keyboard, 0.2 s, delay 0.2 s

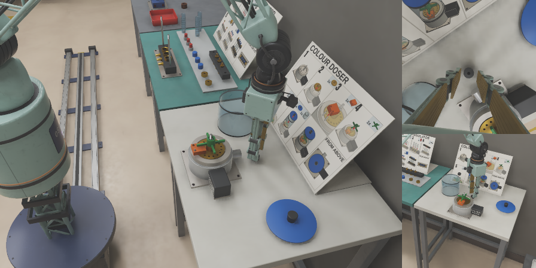R 180 734 731, 0 100 0, -44 0 -90, 44. Base. Camera 786, 1 68 73, 100 -1 0

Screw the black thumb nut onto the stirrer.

> f8 x4
